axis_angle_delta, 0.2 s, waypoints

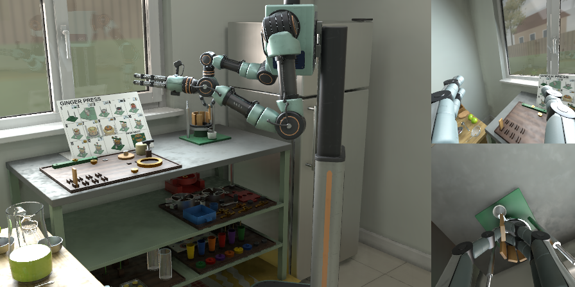R 501 -487 195, 1 -2 -100, 93 37 0, 2, tips 0 -10 145, 12 9 147, -12 9 146. L 549 250 418, 100 -2 8, -1 -98 -18, 126, tips 0 75 145, 12 -74 147, -12 -74 147. Base. Camera -102 1911 650, 22 -94 -26, -97 -23 -1

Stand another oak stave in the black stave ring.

right position: 0.6 -3.1 -0.8; rotation: 0.12 -0.08 -0.99 7.1; gripper: 0.0; thumb: 0.0 1.9 -1.0; index: 0.0 -1.7 -0.8; middle: 0.0 -1.5 -0.8
left position: -0.1 0.0 0.1
base: 0.0 0.0 0.0
